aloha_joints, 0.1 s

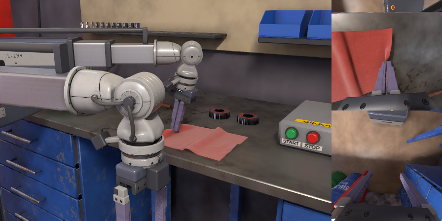R joints -17 153 157 0 -90 17, 730 36 920, 0 0 -100, 0 100 0, 80. L joints 33 83 103 -8 -101 56, 488 488 926, -23 0 -97, -97 0 23, 2. Torso joints 669. Camera 1035 -325 1279, -56 78 -29, 81 58 -1
[0.569, 0.083, 0.103, -0.133, -1.767, 0.986, 0.03, -0.294, 0.153, 0.157, 0.000, -1.571, 0.293, 1.00, 0.669]

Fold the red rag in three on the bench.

[0.555, 0.091, 0.111, -0.162, -1.823, 0.993, 0.04, -0.294, 0.153, 0.157, 0.000, -1.571, 0.293, 1.00, 0.669]
